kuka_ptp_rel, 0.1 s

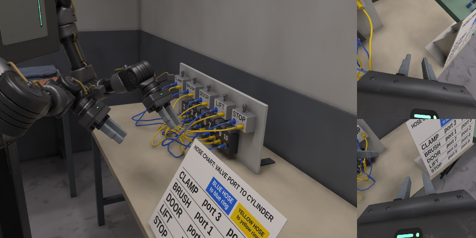R joints 63 23 -113 125 13 -92 93, 465 -66 259, 76 12 -64, 16 -99 0, 30. L joints 14 2 -15 108 -23 -77 27, 584 115 245, 65 -19 -73, -25 -97 2, 30. Torso joints 945. Base. Camera 849 -918 687, -22 90 -37, 97 25 3

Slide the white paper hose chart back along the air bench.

R: PTP_REL {A1 0.01, A2 -0.06, A3 -0.09, A4 -0.10, A5 -0.05, A6 0.04, A7 0.13}
L: PTP_REL {A1 2.60, A2 0.77, A3 -0.77, A4 -4.48, A5 -3.49, A6 6.66, A7 3.02}
